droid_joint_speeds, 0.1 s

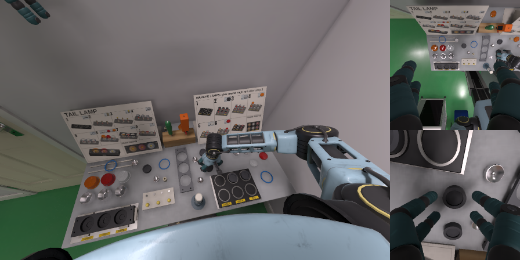R joints 54 42 -95 107 -126 72 152, 361 -135 48, 0 0 -100, -18 98 0, 50, tips 19 -34 131, 19 33 131, -19 33 131, -19 -33 131. L joints 148 24 -135 48 -43 115 -76, 489 285 647, 0 0 -100, 0 -100 0, 112, tips 19 66 131, 19 -66 131, -19 -66 131, -19 66 131. Torso joints 873. Base. Head -10 54. Camera 125 -14 713, 58 -11 -81, -18 -98 0

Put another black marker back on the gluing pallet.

[-0.02, -0.01, -0.01, -0.05, -0.01, -0.04, -0.03, 0.60, 0.000, 0.050, 0.000, 0.000, -0.051, 0.001, 0.000, -0.050, 0.000, 0.000, 0.051, 0.000, 0.01, 0.00, 0.00, 0.01, 0.00, 0.00, 0.01, 0.00, 0.000, 0.000, 0.000, 0.000, 0.000, 0.000, 0.000, 0.000, 0.000, 0.000, 0.000, 0.000, 0.000, 0.000, 0.000, 0.00, 0.00, 0.00]
